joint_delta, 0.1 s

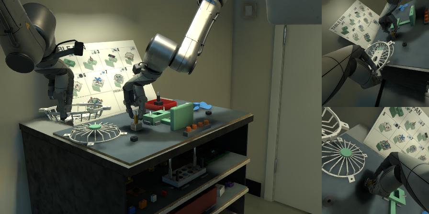R joints 85 15 -121 94 34 -59 128, 602 80 59, 0 0 -100, 100 5 0, 14, tips 15 29 134, 16 72 135, 7 47 80, -11 43 71. L joints 71 84 -120 112 -11 -6 91, 521 345 133, 0 0 -100, -77 64 0, 7, tips 16 -34 134, 17 -66 136, 7 -48 67, -11 -47 60. Torso joints 836. Camera -245 675 346, 75 -62 -25, -64 -77 -2

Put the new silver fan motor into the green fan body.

R489496497490492501500499i500500500m500500499r500500500 L498500502500499500500493t502481494i503520493m500500500r500500500
